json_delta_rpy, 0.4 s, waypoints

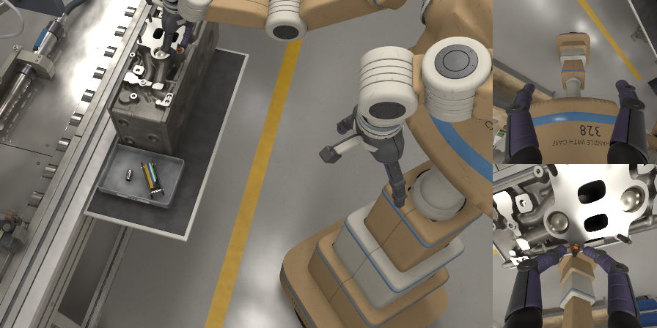R 376 -631 1107, 4 -4 -100, -89 -45 -1, 26, tips 0 -21 146, 0 21 146. L 314 -24 1416, -18 0 -98, 0 -100 0, 126, tips 0 75 146, 0 -74 147. Camera 681 193 2117, -25 -39 -88, -86 50 2

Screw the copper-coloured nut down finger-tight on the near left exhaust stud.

{"right": {"position": {"x": -1.1, "y": 0.6, "z": 0.0}, "rotation": {"roll": -0.8, "pitch": 2.7, "yaw": 55.1}, "grip": 0.21, "thumb": {"thumb_x": 0.0, "thumb_y": 0.1, "thumb_z": 0.0}, "index": {"index_x": 0.0, "index_y": 0.2, "index_z": -0.7}}, "left": {"position": {"x": -0.3, "y": 0.3, "z": 0.0}, "rotation": {"roll": -0.1, "pitch": 0.3, "yaw": 0.1}}}
